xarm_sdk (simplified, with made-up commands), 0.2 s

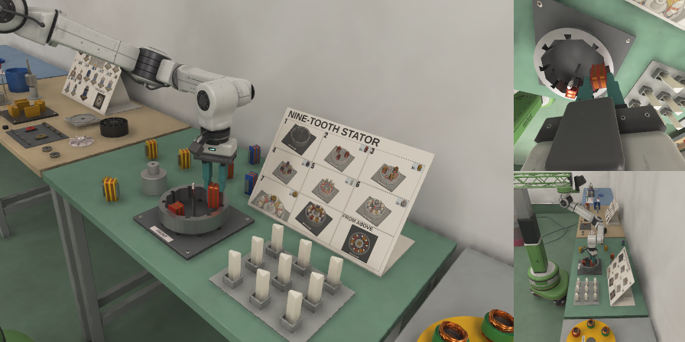R 558 -483 125, 0 0 -100, 45 -89 0, 28. Base. Camera -59 -1098 616, 70 55 -46, 64 -77 5
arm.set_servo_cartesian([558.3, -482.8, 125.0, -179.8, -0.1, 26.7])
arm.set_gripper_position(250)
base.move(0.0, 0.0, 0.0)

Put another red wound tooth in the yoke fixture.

arm.set_servo_cartesian([558.5, -482.9, 118.6, -179.9, -0.1, 26.6])
arm.set_gripper_position(0)
base.move(0.1, 0.0, 0.0)
